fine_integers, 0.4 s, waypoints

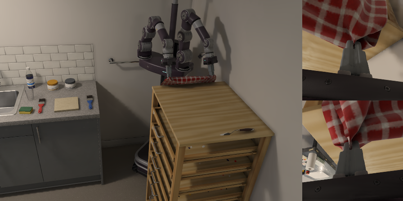R 407 242 470, 30 31 -90, -71 71 0, 3. L 177 472 467, 17 34 -93, -90 43 0, 2. Camera 1979 1026 1334, -74 -43 -52, -53 85 5
40672,24247,46988,-10378,25171,2389,250,17740,47190,46722,-14895,23688,2882,200

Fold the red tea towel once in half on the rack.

47267,30600,46628,-9380,22745,3532,0,24327,53558,46313,-13071,21458,4528,0
